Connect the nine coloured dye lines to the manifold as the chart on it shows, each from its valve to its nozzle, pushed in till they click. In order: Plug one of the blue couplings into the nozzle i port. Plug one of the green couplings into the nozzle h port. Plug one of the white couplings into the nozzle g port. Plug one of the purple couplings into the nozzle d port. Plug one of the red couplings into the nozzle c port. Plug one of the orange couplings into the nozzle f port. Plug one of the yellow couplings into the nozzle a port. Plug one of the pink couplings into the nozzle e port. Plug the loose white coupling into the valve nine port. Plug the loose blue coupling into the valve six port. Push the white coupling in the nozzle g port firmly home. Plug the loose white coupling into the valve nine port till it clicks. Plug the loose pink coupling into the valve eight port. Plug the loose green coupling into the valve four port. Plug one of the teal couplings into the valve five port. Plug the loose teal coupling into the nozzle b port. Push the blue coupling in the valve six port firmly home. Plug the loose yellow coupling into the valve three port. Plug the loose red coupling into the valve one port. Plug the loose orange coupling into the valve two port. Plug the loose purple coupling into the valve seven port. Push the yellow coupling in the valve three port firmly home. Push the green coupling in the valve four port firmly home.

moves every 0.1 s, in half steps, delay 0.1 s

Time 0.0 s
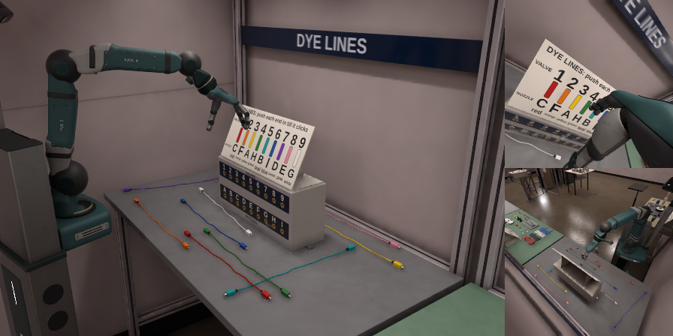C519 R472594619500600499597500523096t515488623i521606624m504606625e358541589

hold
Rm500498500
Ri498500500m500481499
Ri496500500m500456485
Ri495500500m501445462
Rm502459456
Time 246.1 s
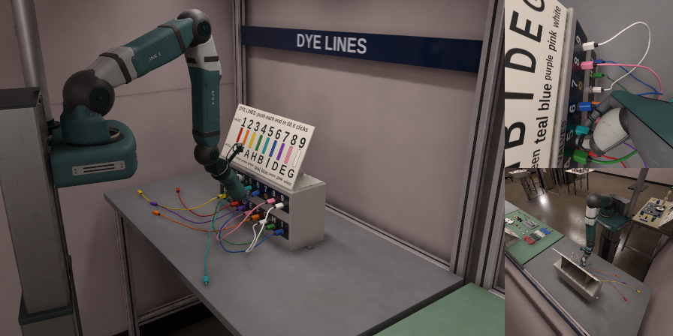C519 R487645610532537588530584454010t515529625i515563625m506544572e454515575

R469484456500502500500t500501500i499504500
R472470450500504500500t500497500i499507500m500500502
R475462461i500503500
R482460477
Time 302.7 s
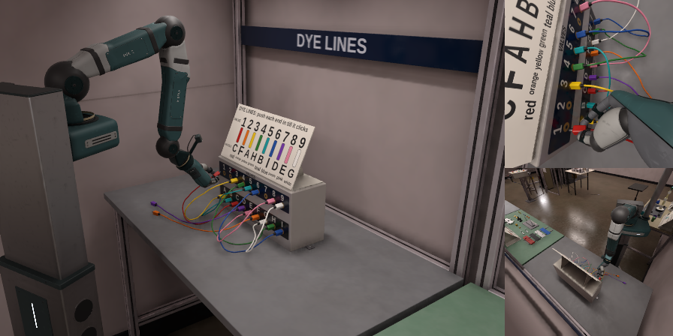C519 R457646644536532587539580454002t516536624i519559626m506546562e430520618

R500500500i500486495
R500500500500500500500
hold
Rt500514495
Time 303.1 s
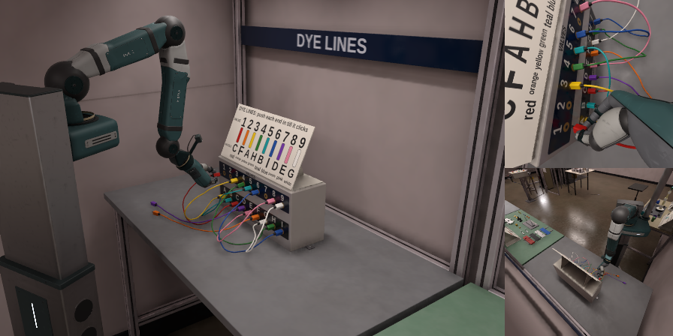C519 R457646644536532587539580454002t520535624i516558626m506546562e430520618

hold
R505500504496496499500
R510498508492494499500t499513496
R512498509494496500500
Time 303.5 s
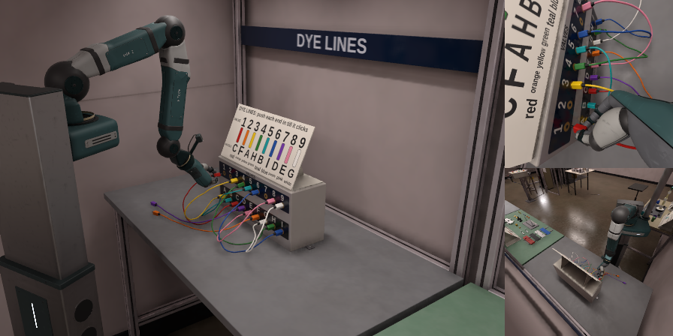C519 R458646645535534587540579454002t520536624i516559626m506546562e430520617

R510500506
R510500506
R510496508
R509496510
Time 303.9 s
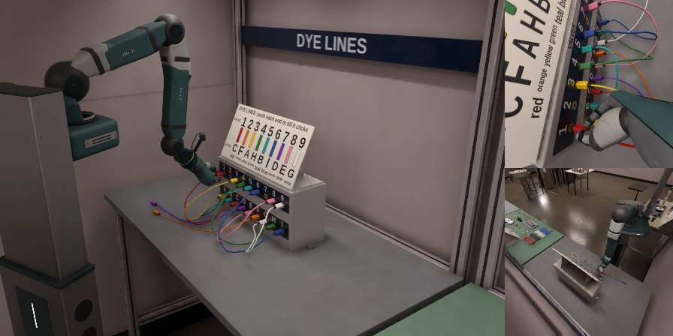C519 R460646646534535587541578453002t518535624i516559626m506546562e430519617

R511496511t500516494i503483493m500499501
Rt500519493i504480492
Rt501522491i504477490
R508498507t501524490i504474488
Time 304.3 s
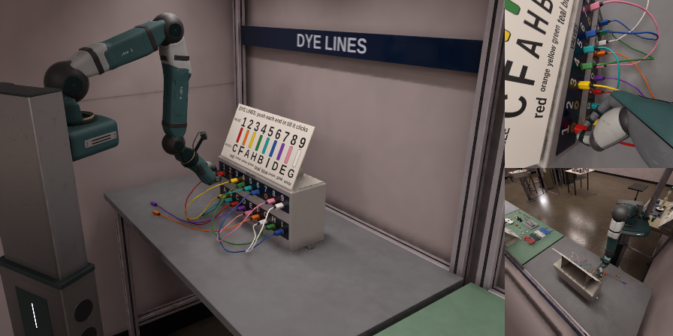C519 R460646647534536587541578452001t517536624i517559626m506545563e430518617

Rt502526489i503471486
Rt502527488i502470485
R505498508t504532485i505466482
R503500508t504533483i507466481
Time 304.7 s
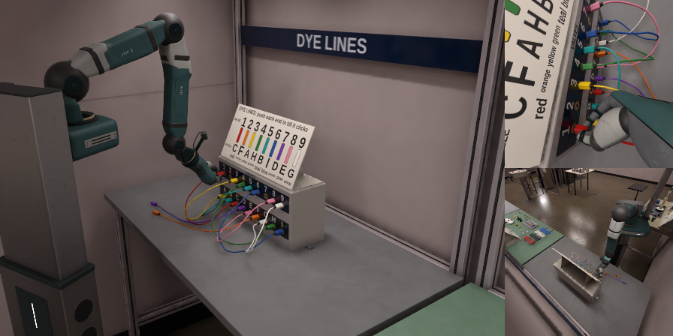C519 R461646647534536587540578452001t517536624i516559626m506545563e430518617

hold
R509498510501498498500
R512496513
R513494516
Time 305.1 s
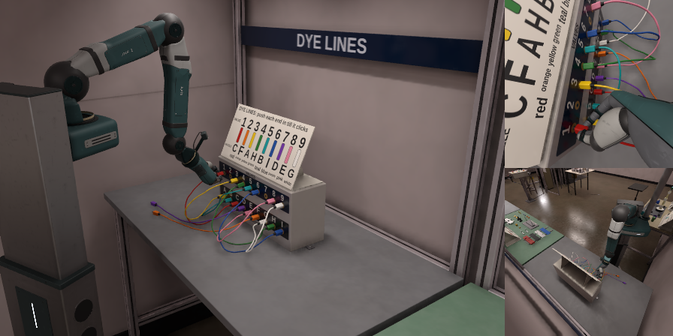C519 R461646647533536587541578452000t517537624i516559626m506545563e430518617

R514496518
R516496519
R516496519
hold
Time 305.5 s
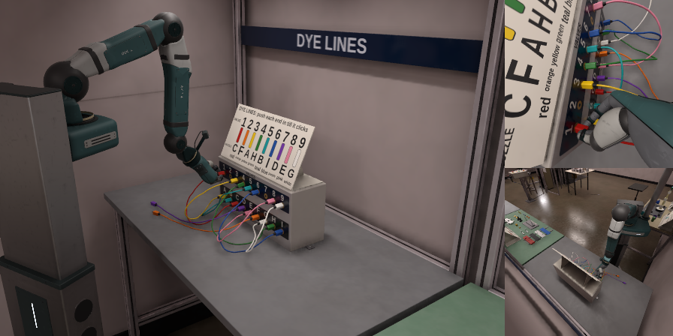C519 R462645648533536587541578452000t517538623i515560626m506545563e430517617

hold
R511496515
Rt503531485i508464481
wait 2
R507498509t501519492i504477491
R504498506t500503499i500496499
